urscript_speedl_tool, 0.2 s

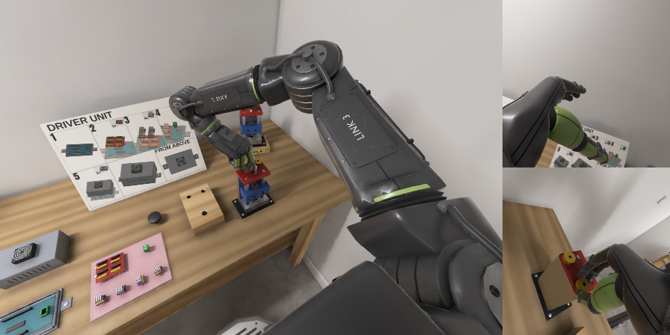R -28 404 408, 11 99 -3, 93 -12 -35, 16, tips 14 31 124, 24 61 126, 6 62 125, -9 41 58, -21 40 53. L -348 -24 155, 25 41 88, 84 37 -41, 96, tips 15 12 123, 21 -106 124, 4 -106 125, -13 -107 122, -28 -104 102. Base. Head -29 45. Camera 583, 0 71 70, 100 0 0

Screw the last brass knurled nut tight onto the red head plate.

speedl(in_tool([-0.002, 0.002, 0.000, -0.05, -0.29, 2.20]), a=5) # right
rq_move(253) # right
set_thumb([0.000, 0.000, 0.000]) # right
set_index([0.000, 0.000, 0.000]) # right
set_middle([0.000, 0.000, 0.000]) # right
set_ring([0.000, 0.000, 0.000]) # right
set_little([0.000, 0.000, 0.000]) # right
speedl(in_tool([0.002, 0.002, 0.000, 0.00, 0.00, 0.00]), a=5) # left
rq_move(0) # left
set_thumb([0.000, 0.000, 0.000]) # left
set_index([0.000, 0.000, 0.000]) # left
set_middle([0.000, 0.000, 0.000]) # left
set_ring([0.000, 0.000, 0.000]) # left
set_little([0.000, 0.000, 0.000]) # left
set_base([0.000, 0.000, 0.00])
set_head([0.00, 0.00])
